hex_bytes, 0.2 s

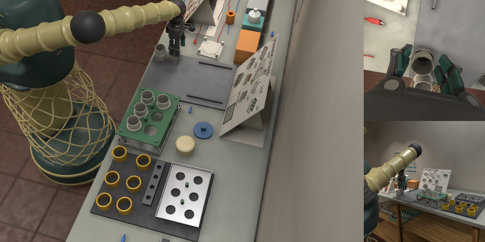R -31 1265 1333, 0 100 0, -33 0 -94, 65. Camera 1354, -1 82 58, 100 1 0

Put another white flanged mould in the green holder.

8037FB80F8008008006AB
